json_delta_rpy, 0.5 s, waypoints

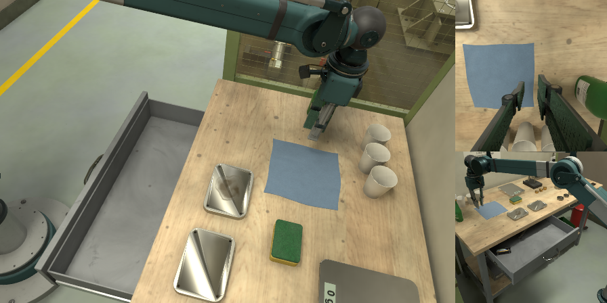R 622 992 242, -1 -2 -100, -68 73 -1, 30. Camera 974 412 870, -49 39 -78, 53 84 9

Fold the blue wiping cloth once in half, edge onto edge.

{"arm": {"position": {"x": -1.2, "y": 1.4, "z": -64.0}, "rotation": {"roll": 1.2, "pitch": -0.6, "yaw": 0.9}}}
